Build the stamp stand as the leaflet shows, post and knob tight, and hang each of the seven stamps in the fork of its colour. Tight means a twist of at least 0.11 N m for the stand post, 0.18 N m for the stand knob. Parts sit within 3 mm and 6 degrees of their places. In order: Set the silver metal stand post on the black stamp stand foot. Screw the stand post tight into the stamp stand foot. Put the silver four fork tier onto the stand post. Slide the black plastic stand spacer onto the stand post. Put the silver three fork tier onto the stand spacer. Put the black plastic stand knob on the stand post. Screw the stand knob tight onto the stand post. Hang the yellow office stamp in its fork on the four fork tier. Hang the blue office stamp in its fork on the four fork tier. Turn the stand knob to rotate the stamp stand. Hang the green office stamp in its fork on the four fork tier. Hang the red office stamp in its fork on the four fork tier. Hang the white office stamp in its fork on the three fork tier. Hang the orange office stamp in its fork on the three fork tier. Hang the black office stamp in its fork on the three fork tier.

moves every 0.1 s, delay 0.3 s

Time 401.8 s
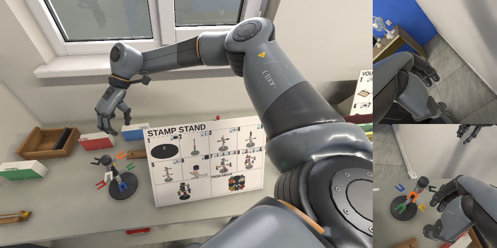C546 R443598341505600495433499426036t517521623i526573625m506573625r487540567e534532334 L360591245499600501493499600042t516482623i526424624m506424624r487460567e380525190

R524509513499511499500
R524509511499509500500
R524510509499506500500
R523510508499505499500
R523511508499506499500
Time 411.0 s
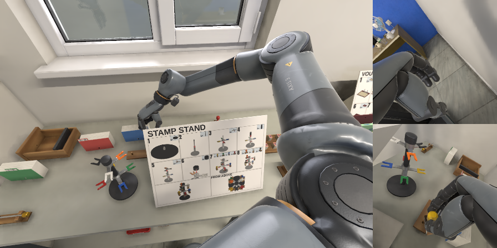C546 R462619352504597477402500481012t517529624i524558626m506558625r486543556e555538334 L360591245499600501493499600042t516482623i526424624m506424624r487460567e380525190

R472502491498500500500
R472503492498500500500
R472503491498501500500
R473504491498501500500
R474505491498501500500
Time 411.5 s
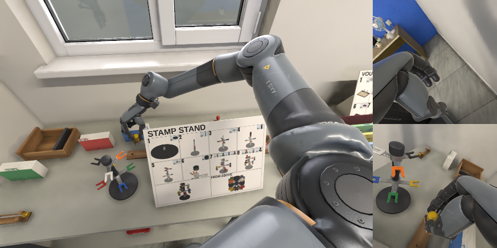C546 R446620348505596473402500482012t517529624i524558626m506558625r486543556e542540335 L360591245499600501493499600042t516482623i526424624m506424624r487460567e380525190

R475506490497500500500
R477506490498500500500
R479506489498501500500
R481507485498501499500
R484509481498500499500
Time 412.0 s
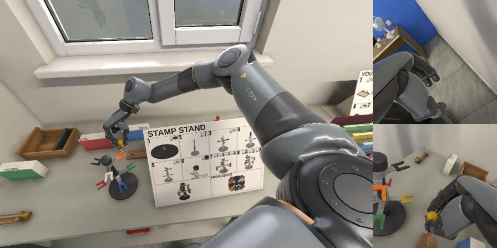C546 R432622343505595468402500483012t517529624i524558626m506558625r486543556e529545335 L360591245499600501493499600042t516482623i526424624m506424624r487460567e380525190

R487509480498500500500
R490508481498500500500
R494506485
R497504490499500500500
R499502495
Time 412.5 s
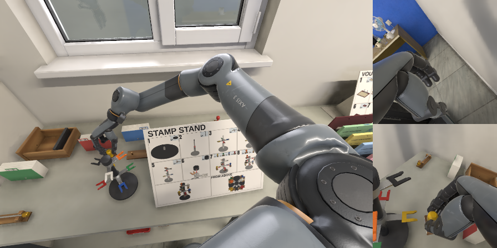C546 R422627334506593464401500483012t517529624i524558626m506558625r486543556e520549333 L360591245499600501493499600042t516482623i526424624m506424624r487460567e380525190

hold
R500500500
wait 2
R501499499500501500500
R503499499500502500500
R504499499500502500500
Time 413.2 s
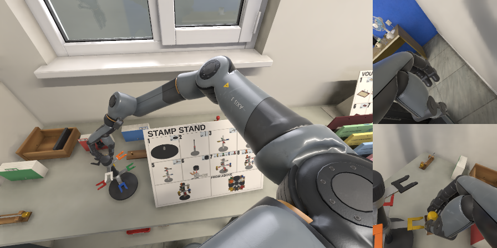C546 R421628330506593463401500483012t517529624i524558626m506558625r486543556e519550333 L360591245499600501493499600042t516482623i526424624m506424624r487460567e380525190

R505499498500503500500
R505500497500503500500
R504500496
R504500496500501500500
R504499496
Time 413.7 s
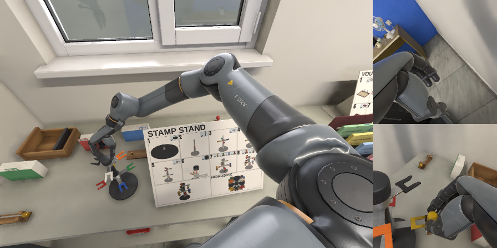C546 R423628329505593463401500488012t517529624i524558626m506558625r486543556e521549333 L360591245499600501493499600042t516482623i526424624m506424624r487460567e380525190

R503500496
R502500497
R502500498
hold
hold
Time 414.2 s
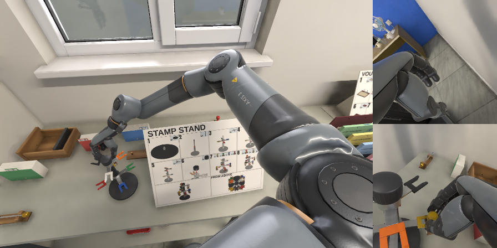C546 R424628327504593463401500489012t517529624i524558626m506558625r486543556e524547334 L360591245499600501493499600042t516482623i526424624m506424624r487460567e380525190

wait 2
R500499499
R501499498
R502500498
R503500497
R503500497
R503500497
